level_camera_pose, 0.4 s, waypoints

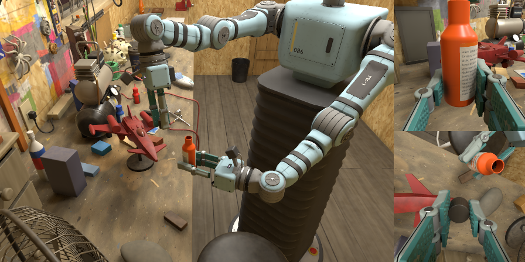R -86 399 636, 12 97 -21, 39 -24 -89, 23. L -21 507 600, -90 3 44, 44 2 90, 33. Camera 687, 0 56 83, 100 -1 0
R478600409512597479539476411023 L495627400410503544544502590033

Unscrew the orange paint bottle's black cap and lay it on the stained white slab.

R465603422514592463512461409000 L494629399408501539539499592000
